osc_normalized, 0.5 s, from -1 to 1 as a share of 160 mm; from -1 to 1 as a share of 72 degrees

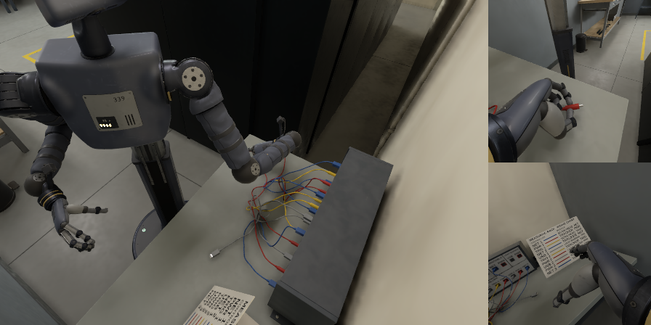R 314 -115 242, 22 86 -46, 97 -14 20, 96, tips 15 -12 123, 21 106 124, 4 106 125, -13 107 122, -28 104 102. L -58 483 34, -50 -4 -87, -8 100 0, 0, tips 17 -35 107, 22 -56 109, 7 -44 64, -10 -41 57, -21 -40 51. Base. Camera 749 209 979, -62 16 -77, 22 98 3

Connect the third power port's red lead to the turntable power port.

[0.000, 0.000, 0.000, 0.000, 0.000, 0.000, -1.00, 0.000, 0.000, 0.000, 0.000, 0.000, 0.000, 0.000, 0.000, 0.000, 0.000, 0.000, 0.000, 0.000, 0.000, 0.000, 0.408, 0.280, 0.401, 0.006, 0.018, -0.387, 1.00, 0.011, -0.073, -0.055, 0.020, 0.059, -0.058, 0.000, 0.000, 0.000, -0.006, -0.006, -0.004, -0.002, -0.006, -0.003, 0.000, 0.000, 0.000]
